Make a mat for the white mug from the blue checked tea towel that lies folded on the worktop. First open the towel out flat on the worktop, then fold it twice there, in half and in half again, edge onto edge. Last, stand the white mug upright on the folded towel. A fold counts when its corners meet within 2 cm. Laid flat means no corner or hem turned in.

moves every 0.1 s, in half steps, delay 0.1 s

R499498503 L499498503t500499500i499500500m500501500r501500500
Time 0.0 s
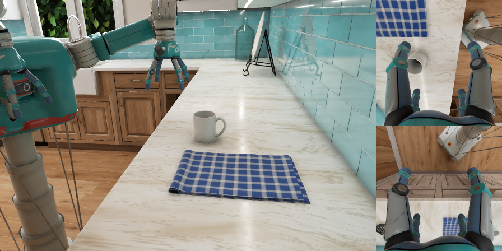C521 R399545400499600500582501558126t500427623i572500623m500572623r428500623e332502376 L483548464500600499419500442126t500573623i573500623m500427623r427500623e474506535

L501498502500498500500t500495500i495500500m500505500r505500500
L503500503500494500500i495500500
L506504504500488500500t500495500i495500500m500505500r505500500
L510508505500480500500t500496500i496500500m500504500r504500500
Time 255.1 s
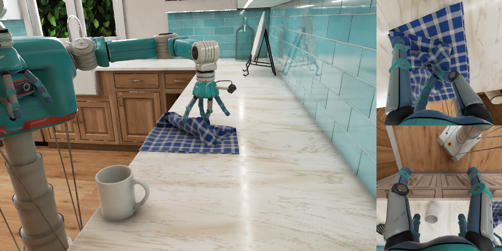C521 R399546400499600500582501558126t500427623i572500623m500572623r428500623e332502376 L513581466500600501535501406000t500501622i583500619m500487621r425500622e478526531

L501516483
hold
hold
hold
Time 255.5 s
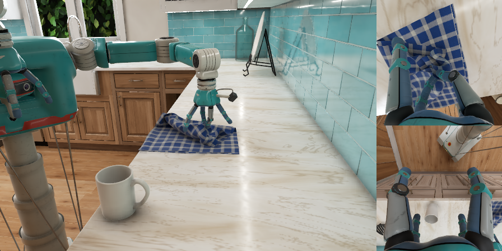C521 R399546400499600500582501558126t500427623i572500623m500572623r428500623e332502376 L513585463501600500530500405000t500501622i583500619m500487621r425500622e479529527

hold
hold
hold
L499496503
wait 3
L511484509
L526470514
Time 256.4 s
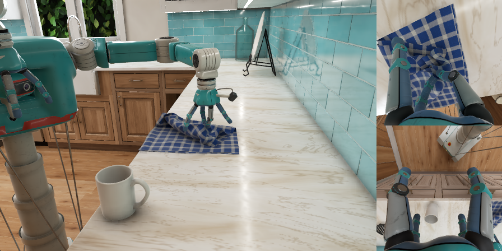C521 R399546400499600500582501558126t500427623i572500623m500572623r428500623e332502376 L513584463501600500531500405000t500501622i583500619m500487621r425500622e479529527

L533462516
L534460518
L531464517
L526470514
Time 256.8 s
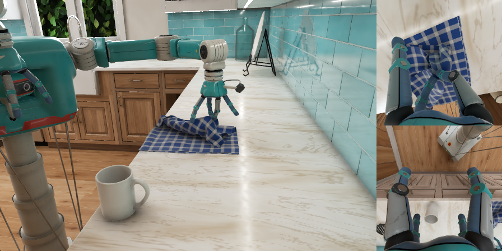C521 R399546400499600500582501558126t500427623i572500623m500572623r428500623e332502376 L520578466501600500531500405000t500501622i583500619m500487621r425500622e479527526

L513480508
hold
hold
hold
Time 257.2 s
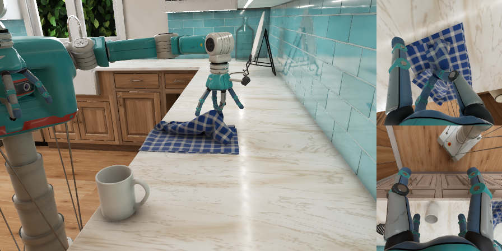C521 R399546400499600500582501558126t500427623i572500623m500572623r428500623e332502376 L524574468501600500531500405000t500501622i583500619m500487621r425500622e479526525

hold
hold
hold
hold
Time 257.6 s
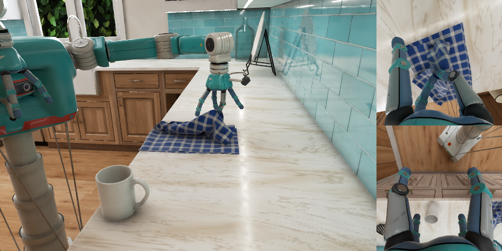C521 R399546400499600500582501558126t500427623i572500623m500572623r428500623e332502376 L524574468501600500531500405000t500501622i583500619m500487621r425500622e479526525

hold
L491502503500492500500
L482508504500482500500
L474514505500474500500
L468518505498468501500
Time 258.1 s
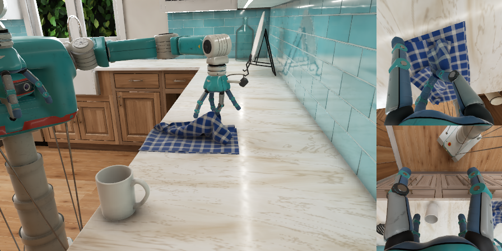C521 R399546400499600500582501558126t500427623i572500623m500572623r428500623e332502376 L521575468501600500539500408000t500501622i583500619m500487621r425500622e479526527

L465520503498464501500
L465522502500464500500
L466524501500464500500e496494514
L468524500500464500500e498494511
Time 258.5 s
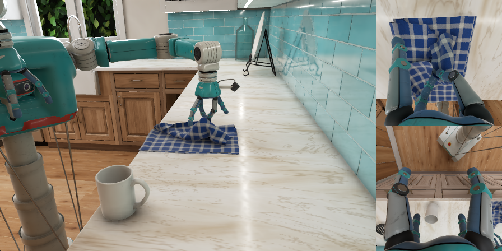C521 R399546400499600500582501558126t500427623i572500623m500572623r428500623e332502376 L514581469501600500562500422000t500501622i583500619m500487621r425500622e478526532

L470524500500464500500e499504509
L470526500500464500500
L472528497498464501500
L473526496500466500500
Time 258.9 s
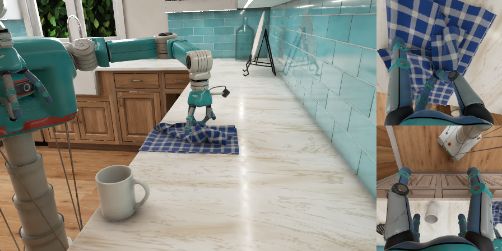C521 R399545400499600500582501558126t500427623i572500623m500572623r428500623e332502376 L507587468501600500581499442000t500501622i583500619m500487621r425500622e478526534

L478522497500472500500
L484514497500480500500
L491506499
hold
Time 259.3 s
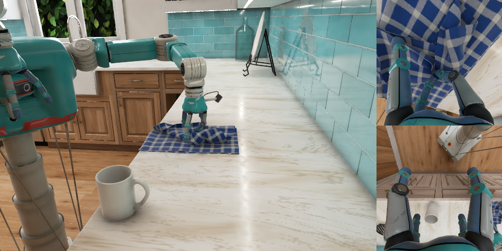C521 R399546400499600500582501558126t500427623i572500623m500572623r428500623e332502376 L504591467501600500591499458000t500501622i583500619m500487621r425500622e478528534

hold
hold
hold
hold
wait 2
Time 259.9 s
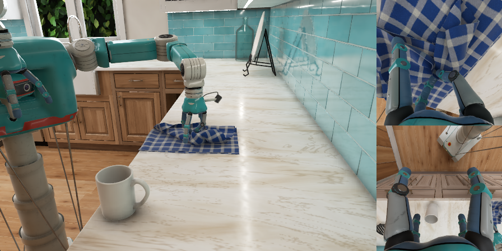C521 R399546400499600500582501558126t500427623i572500623m500572623r428500623e332502376 L503592467500600500591500458000t500501622i583500619m500487621r425500622e478528534

hold
hold
hold
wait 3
L499504503
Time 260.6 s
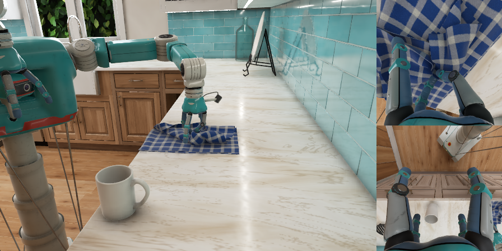C521 R399546400499600500582501558126t500427623i572500623m500572623r428500623e332502376 L503592467500600500591500458000t500501622i583500619m500487621r425500622e478528534

L501510502m500528480
L500508500t500488490i504500497m500521487r494500497
L498502501t500505498i507500495m500507497r488500494
L499498503500498500500t500515501i512500491m500495502r484500491
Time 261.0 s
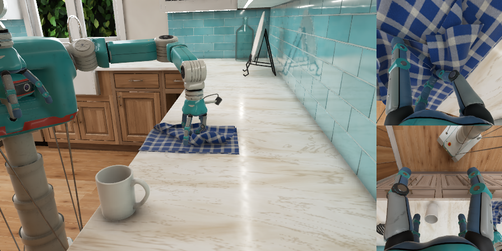C521 R399546400499600500582501558126t500427623i572500623m500572623r428500623e332502376 L503594467500600500591500458001t500502622i583500619m500487621r422500621e478529534

Lt500517501m500493502r487500491
Lt500516502m500491503r491500493
Lt500507501m500495501
Lt500501500i503500497m500498500r495500495
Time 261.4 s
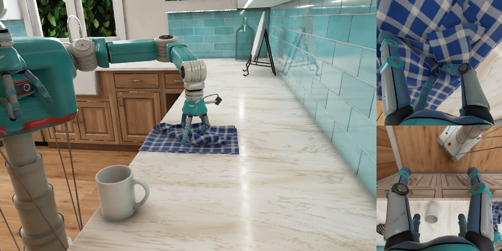C521 R399546400499600500582501558126t500427623i572500623m500572623r428500623e332502376 L503594467500600500591500459025t500520623i594500611m500482623r409500613e478529534

L498492501500502500500t500499500i502500498m500499500
L501470502500508500500
L505446502500514500500t500504500i503500498m500495500
L513444506500522500500
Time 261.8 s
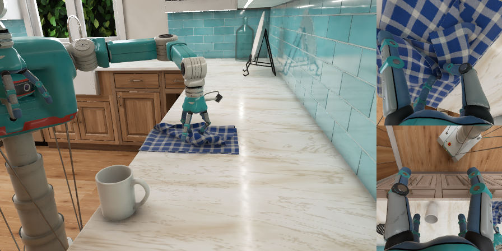C521 R399546400499600500582501558126t500427623i572500623m500572623r428500623e332502376 L504590467500600500589500455026t500520623i594500610m500481623r408500612e478528534

L520456510500532500500i502500498
L525472512500536500500
L530486513500536500500
L530494513500536500500r498500498
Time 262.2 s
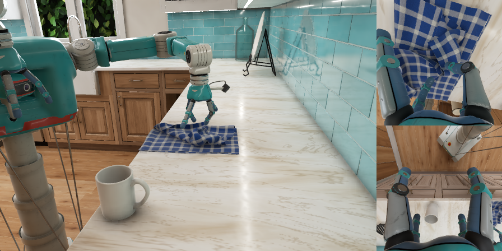C521 R399546400499600500582501558126t500427623i572500623m500572623r428500623e332502376 L509582469500600500576500435034t500524623i596500608m500476623r408500612e478525535

L530498513500536500500
L530500515500536500500
L530500515500536500500r498500498
L532498514500536500500
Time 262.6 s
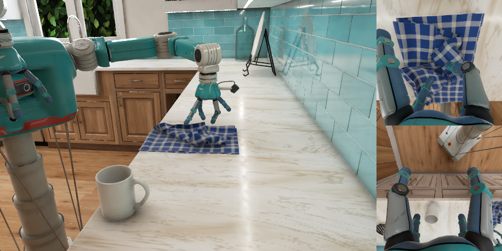C521 R399546400499600500582501558126t500427623i572500623m500572623r428500623e332502376 L516582472500600500555500417034t500524623i596500608m500476623r409500613e478525534

L532498514497536499500
L530498513497536499500r496500497
L529500516500536500500
L530500513500536500500
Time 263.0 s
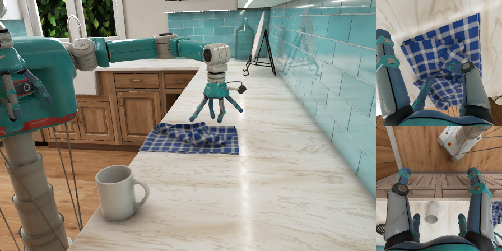C521 R399546400499600500582501558126t500427623i572500623m500572623r428500623e332502376 L522582475500600500534499406034t500524623i596500608m500476623r410500614e478526533

L530498513500536500500r497500497
L530498515500536500500r497500497
L530500515500536500500r497500497
L528498514499532498500
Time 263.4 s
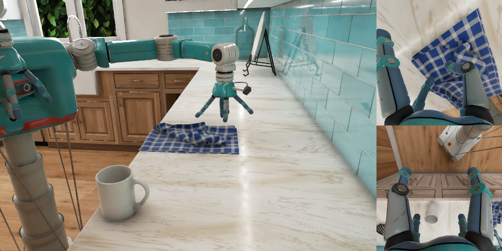C521 R399546400499600500582501558126t500427623i572500623m500572623r428500623e332502376 L530583478500600500503500400034t500524623i596500608m500476623r407500611e479528530

L523498511499528498500
L515498507500520500500
L508498506502510499500
L503498503
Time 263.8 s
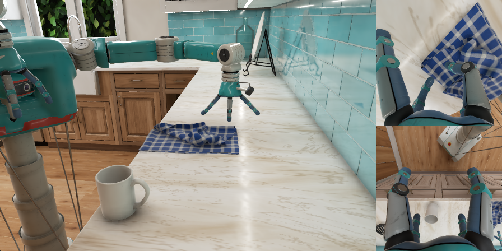C521 R399546400499600500582501558126t500427623i572500623m500572623r428500623e332502376 L534583480500600500485500401034t500524623i596500608m500476623r407500611e479529527

L501498502500502500500
hold
L498496501
hold
hold
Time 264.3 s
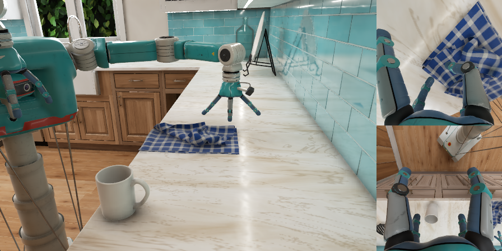C521 R399546400499600500582501558126t500427623i572500623m500572623r428500623e332502376 L535583480500600500483500401034t500524623i596500608m500476623r407500611e479529527

L499518504
L500540506
L502552506
L502550506
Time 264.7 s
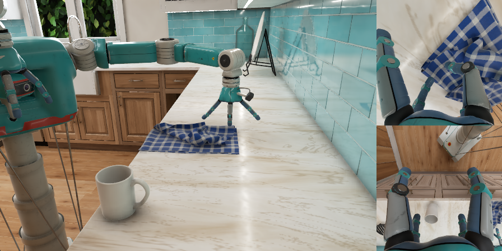C521 R399546400499600500582501558126t500427623i572500623m500572623r428500623e332502376 L535589481500600500483500401034t500524623i597500608m500476623r407500611e479531527

L500536506
L499524504
L498518501
L498516501
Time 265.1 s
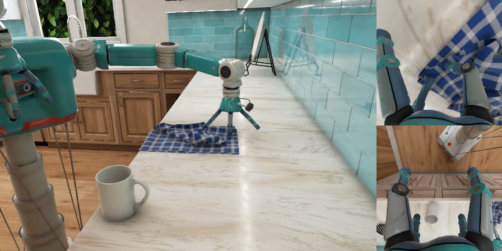C521 R399546400499600500582501558126t500427623i572500623m500572623r428500623e332502376 L535597481500600500483500401034t500524623i597500608m500476623r407500611e479535526

L499510503
hold
Lt500501501
hold
Lt500497501m500503501
Lt500495500m500504500
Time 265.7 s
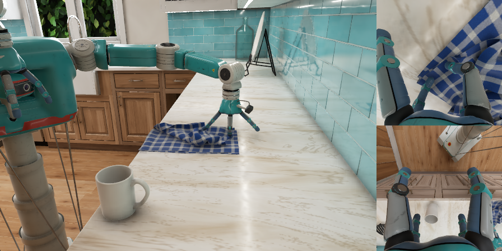C521 R399546400499600500582501558126t500427623i572500623m500572623r428500623e332502376 L535598481500600500484500401034t500524623i597500608m500476623r407500611e479536526

L499504503500500500500t500495500
Lt500494500m500505500
Lt500495500
Lt500495500m500504500
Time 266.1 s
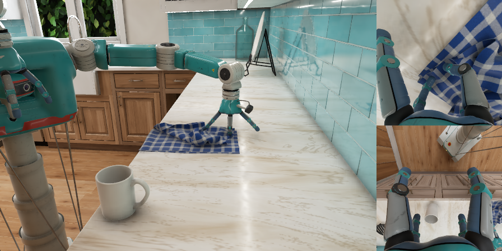C521 R399546400499600500582501558126t500427623i572500623m500572623r428500623e332502376 L535598481501600500484500401025t500518623i597500608m500480623r407500611e479536526

L501504502t500494500m500505500
Lt500494499m500505500
Lt500500499m500505500
Lm500506499
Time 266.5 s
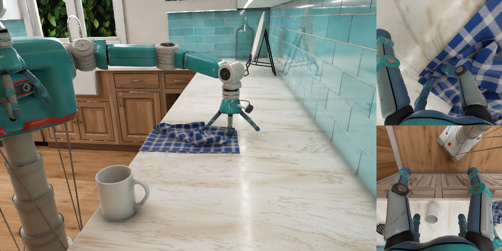C521 R399545400499600500582500558126t500427623i572500623m500572623r428500623e332502376 L535598481501600500484500401017t500513624i597500608m500483624r406500611e479536526

Lm500504500
L498504501t500490496i498500502m500512494r498500499
Lt500481490i495500504m500523485r501500501
Lt500476485m500529477r504500503
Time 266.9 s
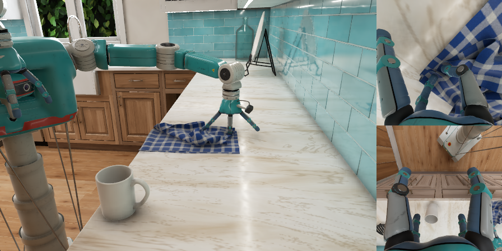C521 R399545400499600500582501558126t500427623i572500623m500572623r428500623e332502376 L535598481501600500484500401014t500514622i596500608m500487623r406500611e479536526

Lt500484489i495500504m500522483r505500504
Li495500504m500521484r505500504
Li495500504r505500504
Li494500504r506500504
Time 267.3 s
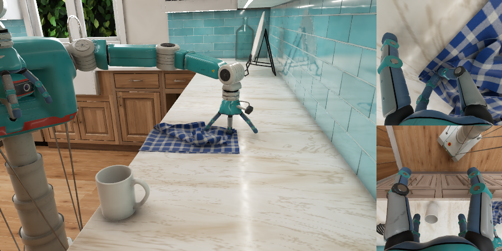C521 R399545400499600500582501558126t500427623i572500623m500572623r428500623e332502376 L535599481500600500484500401000t500506619i590500614m500494619r410500614e479536526

Li494500504r504500503
Li494500504
Li494500503r503500502
L501488502r501500501
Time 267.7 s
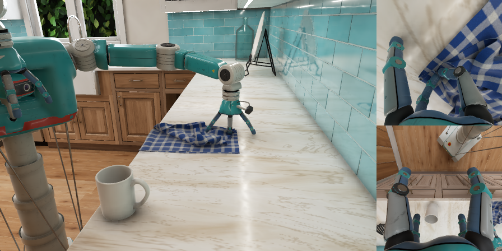C521 R399546400499600500582501558126t500427623i572500623m500572623r428500623e332502376 L535599481500600500484500401000t500506619i583500618m500494619r414500617e479536526

L499470503i497500502
L499464511i496500502
L501468523
L503478520i498500501
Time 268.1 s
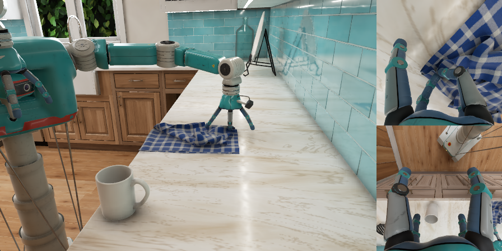C521 R399546400499600500582501558126t500427623i572500623m500572623r428500623e332502376 L535594483500600500483500401000t500506619i578500621m500494619r416500618e479534528

L501488510i499500500
Li499500500
hold
hold
L500500513
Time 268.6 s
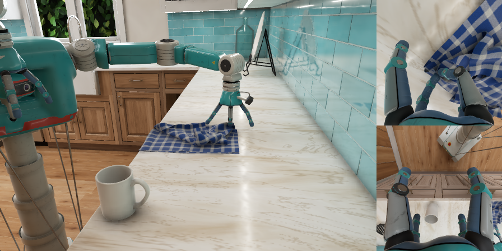C521 R399546400499600500582501558126t500427623i572500623m500572623r428500623e332502376 L536592485500600500483500401000t500506619i576500622m500494619r416500618e479532529

L501502527
L500502538
L501502540
L500504538
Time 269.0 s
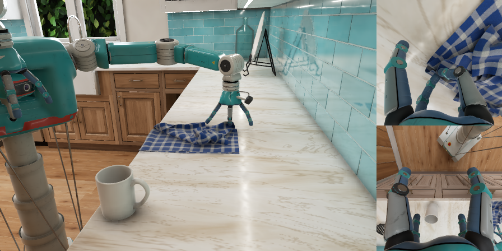C521 R399546400499600500582501558126t500427623i572500623m500572623r428500623e332502376 L536593490500600500484500401000t500506619i576500622m500494619r416500618e478531533

L500506532
L500508530
L499510528
L498506520
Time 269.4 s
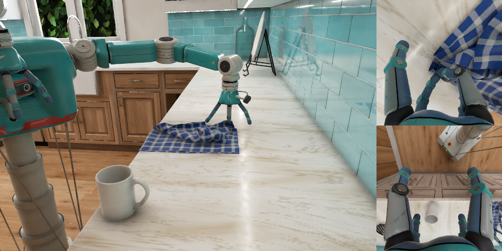C521 R399546400499600500582501558126t500427623i572500623m500572623r428500623e332502376 L536595497500600500483500401000t500506619i576500622m500494619r416500618e477531538

L499500509
hold
hold
Lt500485490
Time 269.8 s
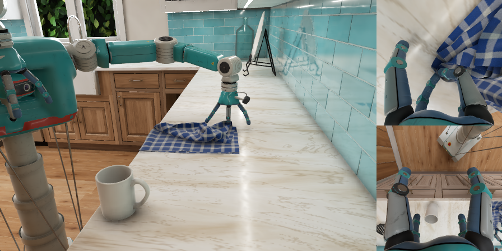C521 R399546400499600500582501558126t500427623i572500623m500572623r428500623e332502376 L536596499500600500483500401000t500506619i576500622m500494619r416500618e477531539

Lt500491494i506500497m500514491r496500497
Lt500502501i514500492m500499500r491500493
Lt500510503i519500488m500490504
Lt500511504m500489505r492500494
Li509500493m500490504
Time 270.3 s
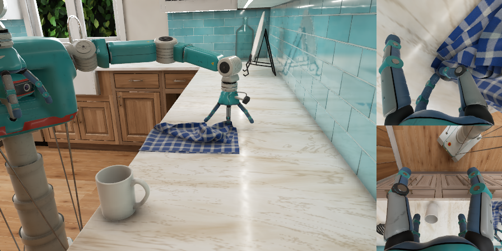C521 R399546400499600500582501558126t500427623i572500623m500572623r428500623e332502376 L536596499500600500483500401009t500512621i590500613m500490621r412500615e477531539

L500494500t500504501
L500476500m500498500r497500497
L500460494t500502500m500497500r497500497
L502460470t500502500r497500497
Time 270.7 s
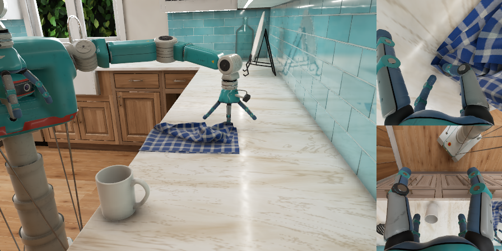C521 R399546400499600500582501558126t500427623i572500623m500572623r428500623e332502376 L537593499500600500484500401022t500518623i596500609m500482623r407500612e477530539

L505470447m500498500
L508486449r497500497
L506496462
L501498483
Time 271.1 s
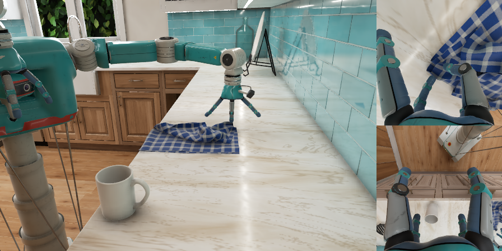C521 R399546400499600500582501558126t500427623i572500623m500572623r428500623e332502376 L538588489500600500484500401026t500520623i596500608m500480623r408500612e478530532

hold
hold
hold
L501500489500492500500t500505500m500495500
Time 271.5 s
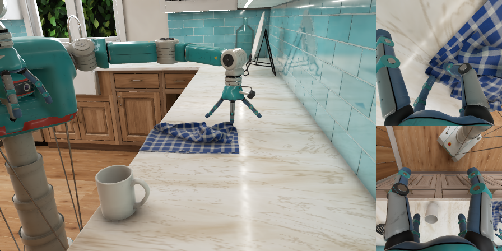C521 R399546400499600500582501558126t500427623i572500623m500572623r428500623e332502376 L538588488500600500484500401026t500520623i596500608m500480623r409500613e479531530

L502504474500482500500t500506500
L501506460500474500500
L501508453500470500500t500502500
L500516458500472500500
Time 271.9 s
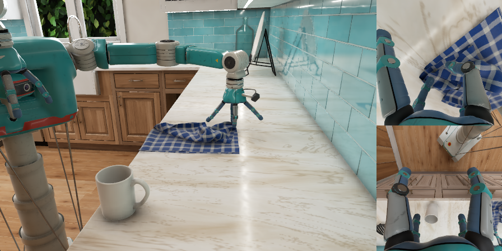C521 R399546400499600500582501558126t500427623i572500623m500572623r428500623e332502376 L538590481500600500499500400036t500525623i596500608m500476623r409500613e479532524

L499522466500478500500m500499500
L498526482500488500500
L498528494
L499526503
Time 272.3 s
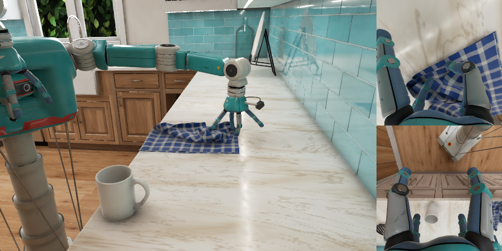C521 R399546400499600500582501558126t500427623i572500623m500572623r428500623e332502376 L538595475499600500512500401037t500525623i596500608m500475623r409500613e480536516

L499522503t500502500m500498500
L501512504499504498500
L502502506499508498500t500504500m500496500r496500496
L503502508500508500500t500505500m500494501r495500495
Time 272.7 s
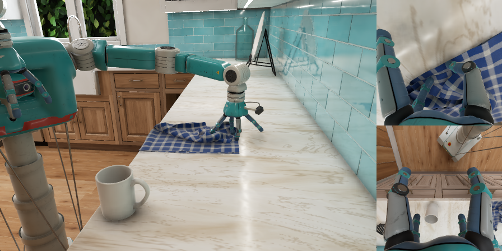C521 R399545400499600500582500558126t500427623i572500623m500572623r428500623e332502376 L539599475500600500510500401038t500526623i596500608m500475623r408500613e479538516

L501502508500508500500t500505500m500492501r494500495
L501502508500508500500t500507500m500490501r494500494
L501502508500508500500t500507500m500488501r495500496
L501502508500506500500t500508500m500486501r498500498
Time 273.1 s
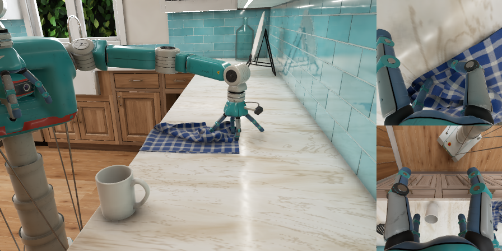C521 R399546400499600500582501558126t500427623i572500623m500572623r428500623e332502376 L539599476500600500504500400046t500531623i596500608m500472622r405500609e479538517

L501500508500506500500t500508500m500485501
L501500508500506500500t500508501m500485502
L501502508500506500500t500508500m500485501
L501502508500506500500t500507500m500488501
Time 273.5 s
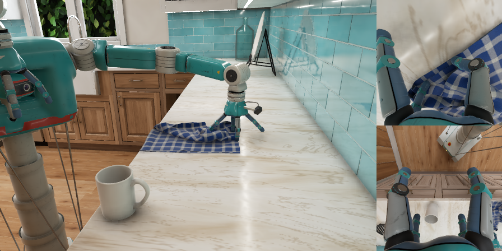C521 R399546400499600500582501558126t500427623i572500623m500572623r428500623e332502376 L539599477500600500500500400065t500540623i596500608m500461622r403500608e479538517

L503502509500504500500t500507500m500487501
L503502509498504501500
L501502508498504501500m500493500r501500501
L501502508500504500500t500497500m500504500
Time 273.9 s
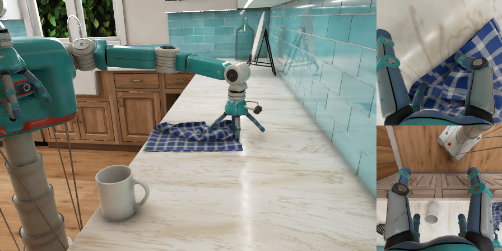C521 R399546400499600500582500558126t500427623i572500623m500572623r428500623e332502376 L540599478500600500497500400082t500547623i596500608m500452623r403500608e479538518

L501502508500504500500t500491499i497500502m500514499r503500503
L501502508498504501500t500486499i495500504m500520498r505500504
L501502508498504501500t500490499m500515498r505500504
L501502508498504501500t500498500i499500501m500505500r502500502
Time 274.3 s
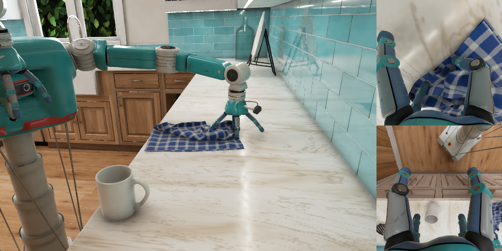C521 R399545400499600500582501558126t500427623i572500623m500572623r428500623e332502376 L540599480500600500494500400060t500537622i593500611m500464622r407500611e479537518

L501500508500504500500t500504501i502500498m500495502r497500498
L501500508t500514501i504500497m500482502r496500496
L503500508500502500500t500504501m500491502
L503502508498504501500t500511500m500483501r497500497
